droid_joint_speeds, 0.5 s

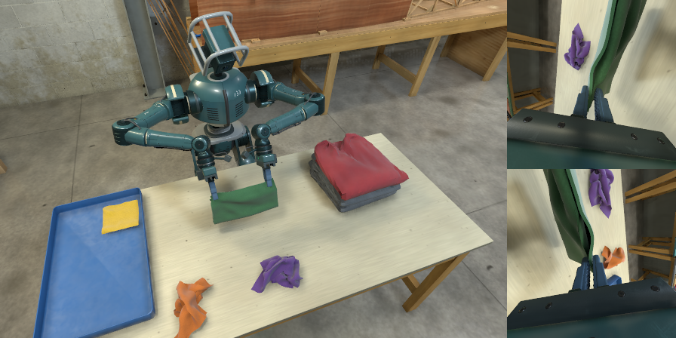R joints 106 45 -101 111 -112 72 -19, 543 -169 1037, 58 2 -81, 81 -1 58, 7. L joints 101 26 -95 102 -114 77 -12, 549 51 1036, 58 -5 -81, -81 2 -58, 13. Torso joints 383. Base. Camera 1317 -288 1938, -67 24 -70, 34 94 0

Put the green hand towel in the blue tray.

[-0.08, -0.01, 0.03, -0.43, -0.04, -0.24, -0.34, 0.96, -0.05, -0.32, -0.01, -0.57, -0.12, -0.17, -0.18, 0.93, 0.000, 0.000, 0.000, 0.000]
